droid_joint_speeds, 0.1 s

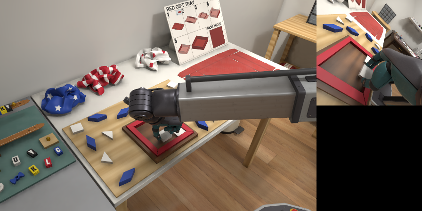R joints -55 79 246 -28 -105 132, 501 473 860, 1 -2 -100, 21 -98 2, 35, tips 15 20 122, 23 70 123, 6 70 123, -8 29 65, -17 31 56. Torso joints 701. Base. Camera -9 816 1492, 66 -40 -64, -49 -87 4

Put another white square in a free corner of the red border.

[0.00, 0.00, 0.000, 0.00, 0.00, 0.00, 0.78, 0.000, 0.000, 0.000, 0.000, 0.000, 0.000, 0.000, 0.000, 0.000, 0.000, 0.000, 0.000, 0.000, 0.000, 0.000, 0.000, 0.000, 0.000, 0.00]
